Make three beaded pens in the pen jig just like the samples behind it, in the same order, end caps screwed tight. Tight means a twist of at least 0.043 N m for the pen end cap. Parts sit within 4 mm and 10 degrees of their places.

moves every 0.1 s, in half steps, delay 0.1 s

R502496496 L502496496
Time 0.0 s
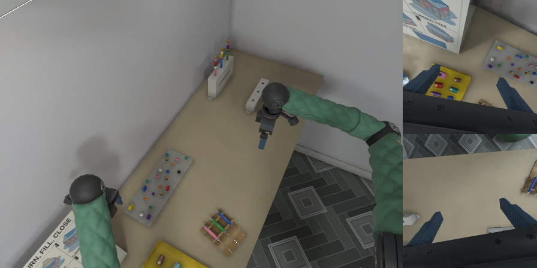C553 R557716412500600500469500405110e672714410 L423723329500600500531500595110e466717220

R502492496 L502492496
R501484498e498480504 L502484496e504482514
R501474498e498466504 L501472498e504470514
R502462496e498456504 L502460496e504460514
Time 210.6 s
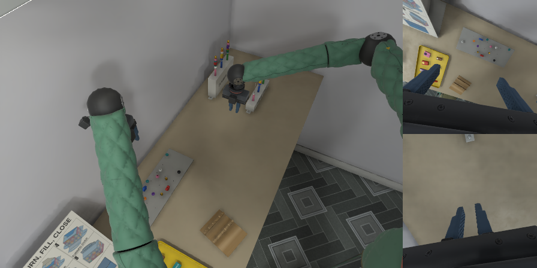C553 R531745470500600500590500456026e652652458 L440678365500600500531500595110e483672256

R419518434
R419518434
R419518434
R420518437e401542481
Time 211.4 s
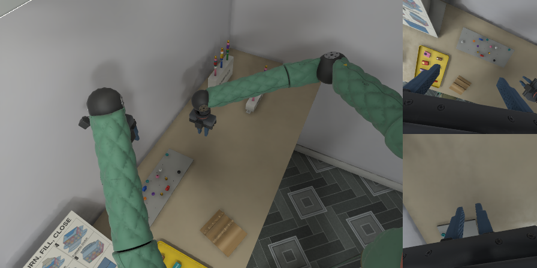C553 R494755442500600501590500456023e618668453 L440678365500600500531500595110e483672256

R418518436
R418518436
R419516434e398530453
R419516434
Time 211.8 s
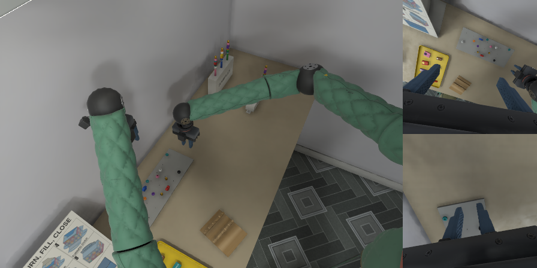C553 R476760429500600500590500456027e599676446 L440678365500600500531500595110e483672256

R420516437
R422518438499500502503
R425520440
R434522445502502501500
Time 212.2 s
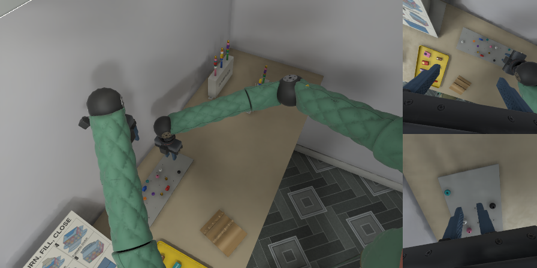C553 R458765415500600500590500456027e581681436 L440678365500600500531500595110e483672256

R455522460
R477522479502500501496
R493512492e473510474
Re478504482
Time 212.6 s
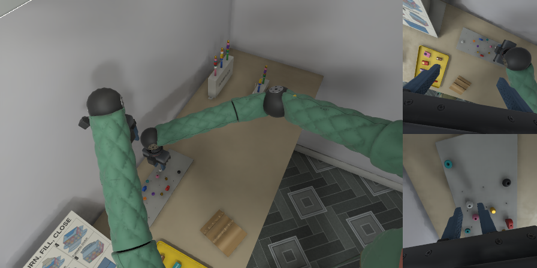C553 R448771407500600500590500456025e570685427 L440678365500600500531500595110e483672256

hold
hold
hold
hold
